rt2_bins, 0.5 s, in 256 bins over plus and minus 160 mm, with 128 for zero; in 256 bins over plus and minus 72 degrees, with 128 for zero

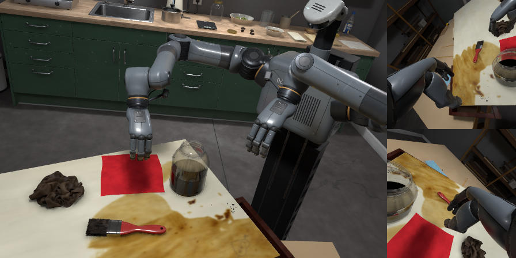R 612 -238 1071, 1 1 -100, 60 80 1, 22, tips 17 27 123, 25 66 125, 6 66 124, -14 66 121. L 439 47 1188, -1 0 -100, -100 -5 1, 58, tips 17 -10 124, 27 -84 125, 6 -84 125, -16 -84 121. Camera 1177 343 1684, -69 -49 -53, -65 75 14

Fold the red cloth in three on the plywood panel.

0 129 128 58 128 128 128 197 128 128 128 128 128 128 128 128 128 128 128 128 128 128 128 128 128 128 102 128 128 128 128 128 128 128 128 128 128 128 128
